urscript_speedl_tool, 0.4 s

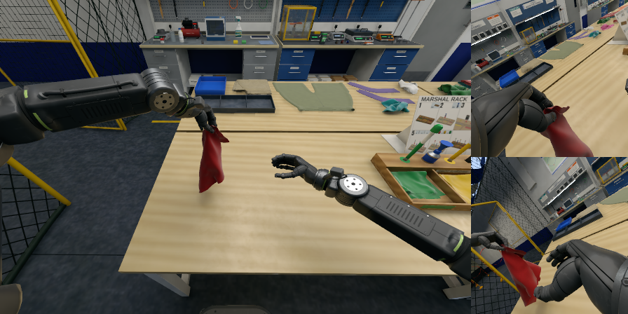R 129 407 358, -98 17 0, 0 0 100, 48, tips 13 9 104, 18 70 105, 3 70 105, -11 70 102, -23 72 92. L -74 324 439, 31 95 -8, -25 1 -97, 0, tips 14 -40 101, 18 -50 105, 3 -46 104, -11 -43 102, -23 -45 92. Base. Head 0 45. Camera 637, 0 71 71, 100 0 0

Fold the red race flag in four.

speedl(in_tool([0.000, 0.000, 0.000, 0.00, 0.00, 0.00]), a=5) # right
rq_move(104) # right
set_thumb([0.000, 0.000, 0.000]) # right
set_index([0.000, 0.000, 0.000]) # right
set_middle([0.000, 0.000, 0.000]) # right
set_ring([0.000, 0.000, 0.000]) # right
set_little([0.000, 0.000, 0.000]) # right
speedl(in_tool([0.078, 0.079, -0.077, 0.00, 0.18, 0.00]), a=5) # left
rq_move(255) # left
set_thumb([0.000, 0.000, 0.000]) # left
set_index([0.000, 0.000, 0.000]) # left
set_middle([0.000, 0.000, 0.000]) # left
set_ring([0.000, 0.000, 0.000]) # left
set_little([0.000, 0.000, 0.000]) # left
set_base([0.000, 0.000, 0.000])
set_head([0.00, 0.00])
